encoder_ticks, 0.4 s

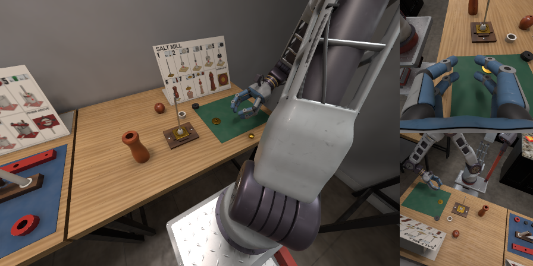R joints 53 33 111 30 86 -69, 614 -207 109, 0 82 -57, 100 -1 0, 30, tips 18 -23 146, 18 23 147, -18 23 147, -18 -23 147. Torso joints 355. Camera 299 153 483, 57 -31 -76, -48 -88 0
2650,2418,3310,2389,3025,1266,30,18,-23,146,18,23,147,-18,23,147,-18,-23,147,355

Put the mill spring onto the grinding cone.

2716,2459,3230,2335,3079,1248,26,18,-21,146,18,20,146,-18,20,146,-18,-20,146,355
